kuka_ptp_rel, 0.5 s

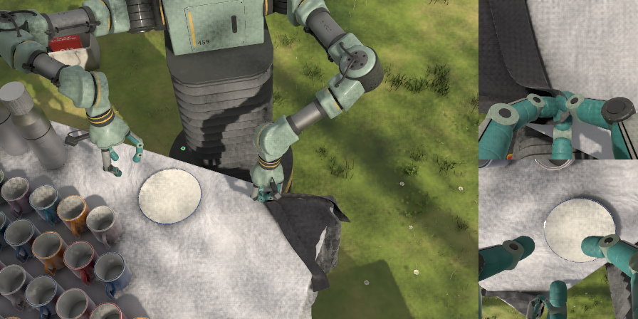R joints 131 56 -123 114 -101 89 45, 463 -295 258, 17 6 -98, -93 35 -13, 50, tips 0 -33 147, 28 16 147, -29 17 147. L joints 95 22 -118 102 -117 64 11, 508 60 38, 15 -13 -98, 56 -80 19, 0, tips 0 6 144, 0 -7 143, -8 1 144. Torso joints 276. Camera 1193 -54 1278, -56 4 -83, 15 99 -5

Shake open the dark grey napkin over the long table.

R: PTP_REL {A1 -0.01, A2 -0.08, A3 0.02, A4 0.00, A5 0.01, A6 0.00, A7 0.07}
R: GRIP(50.1)
L: PTP_REL {A1 -0.26, A2 -4.11, A3 0.81, A4 1.11, A5 -1.27, A6 2.09, A7 4.17}
L: GRIP(29.3)
